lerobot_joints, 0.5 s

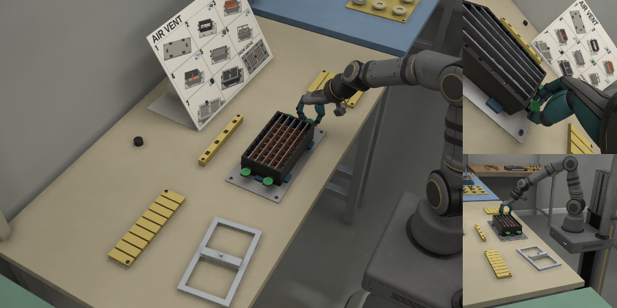R joints 49 9 22 118 38 23 -59, 473 -147 908, 3 0 -100, 100 0 3, 20, tips 12 22 104, 20 54 106, 6 55 106. Torso joints 474. Base. Camera 76 924 1922, 36 -60 -71, -86 -50 -2
{"j1.pos": 49.2, "j2.pos": 8.9, "j3.pos": 22.3, "j4.pos": 118.0, "j5.pos": 37.6, "j6.pos": 23.4, "j7.pos": -59.2, "grip.pos": 25, "thumb_x.pos": 12.5, "thumb_y.pos": 21.9, "thumb_z.pos": 104.3, "index_x.pos": 19.9, "index_y.pos": 54.5, "index_z.pos": 105.6, "middle_x.pos": 5.8, "middle_y.pos": 54.6, "middle_z.pos": 105.9, "t1.pos": 473.8, "forward.pos": 0.0, "left.pos": 0.0, "turn_left.pos": 0.0}

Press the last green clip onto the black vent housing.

{"j1.pos": 49.3, "j2.pos": 8.9, "j3.pos": 22.4, "j4.pos": 118.2, "j5.pos": 37.9, "j6.pos": 23.2, "j7.pos": -59.5, "grip.pos": 34, "thumb_x.pos": 12.2, "thumb_y.pos": 18.4, "thumb_z.pos": 104.4, "index_x.pos": 20.0, "index_y.pos": 57.7, "index_z.pos": 105.7, "middle_x.pos": 5.8, "middle_y.pos": 57.9, "middle_z.pos": 106.0, "t1.pos": 473.7, "forward.pos": -0.1, "left.pos": 0.0, "turn_left.pos": 0.0}
